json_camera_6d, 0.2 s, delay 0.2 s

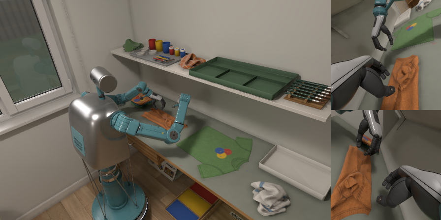R 117 10 1719, 7 77 64, -13 -63 77, 32, tips 15 23 124, 21 71 125, 4 70 125. L -48 -17 1796, 17 84 52, -99 13 12, 32, tips 15 -23 124, 21 -71 125, 4 -70 125. Base. Camera 1875, -9 -85 -52
{"right": {"position": [0.117, 0.010, 1.719], "rotation": [-0.989, 0.133, -0.058, -0.129, -0.629, 0.767], "gripper": 0.032, "thumb": [0.015, 0.023, 0.124], "index": [0.021, 0.071, 0.125], "middle": [0.004, 0.070, 0.125]}, "left": {"position": [-0.048, -0.017, 1.796], "rotation": [-0.033, 0.533, -0.846, -0.985, 0.126, 0.118], "gripper": 0.032, "thumb": [0.015, -0.023, 0.124], "index": [0.021, -0.071, 0.125], "middle": [0.004, -0.070, 0.125]}, "base": [0.000, 0.000, 0.000]}

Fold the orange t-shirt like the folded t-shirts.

{"right": {"position": [0.132, 0.017, 1.733], "rotation": [-0.926, 0.268, -0.265, -0.371, -0.527, 0.765], "gripper": 0.032, "thumb": [0.015, 0.023, 0.124], "index": [0.021, 0.070, 0.125], "middle": [0.004, 0.070, 0.125]}, "left": {"position": [0.005, 0.033, 1.736], "rotation": [-0.240, 0.532, -0.812, -0.962, -0.018, 0.273], "gripper": 0.033, "thumb": [0.015, -0.023, 0.124], "index": [0.021, -0.070, 0.125], "middle": [0.004, -0.071, 0.125]}, "base": [0.000, 0.000, 0.000]}
